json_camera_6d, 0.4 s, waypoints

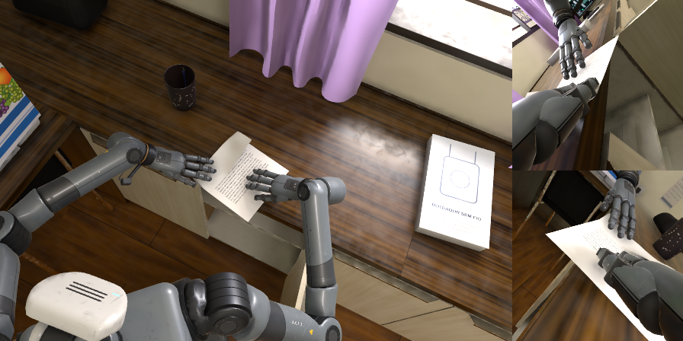R 65 86 1233, -13 35 93, -89 -46 4, 28, tips 58 103 74, 33 142 96, 6 153 101, -22 144 97. L -232 18 1253, 15 35 92, -99 1 16, 27, tips 58 -103 74, 33 -142 98, 6 -152 102, -22 -144 97. Camera 1883, 5 -43 -90
{"right": {"position": [0.065, 0.086, 1.233], "rotation": [-0.441, 0.818, -0.369, -0.887, -0.459, 0.044], "gripper": 0.028, "thumb": [0.058, 0.103, 0.074], "index": [0.033, 0.142, 0.096], "middle": [0.006, 0.153, 0.101], "ring": [-0.022, 0.144, 0.097]}, "left": {"position": [-0.232, 0.018, 1.253], "rotation": [-0.052, 0.935, -0.350, -0.987, 0.005, 0.161], "gripper": 0.027, "thumb": [0.058, -0.103, 0.074], "index": [0.033, -0.142, 0.098], "middle": [0.006, -0.152, 0.102], "ring": [-0.022, -0.144, 0.097]}}

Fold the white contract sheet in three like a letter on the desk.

{"right": {"position": [0.066, 0.089, 1.237], "rotation": [-0.438, 0.818, -0.372, -0.892, -0.446, 0.068], "gripper": 0.014, "thumb": [0.058, 0.103, 0.074], "index": [0.033, 0.142, 0.096], "middle": [0.005, 0.142, 0.112], "ring": [-0.022, 0.144, 0.097]}, "left": {"position": [-0.217, 0.001, 1.226], "rotation": [-0.053, 0.930, -0.364, -0.962, 0.050, 0.269], "gripper": 0.028, "thumb": [0.058, -0.103, 0.073], "index": [0.033, -0.143, 0.096], "middle": [0.006, -0.152, 0.103], "ring": [-0.022, -0.144, 0.097]}}
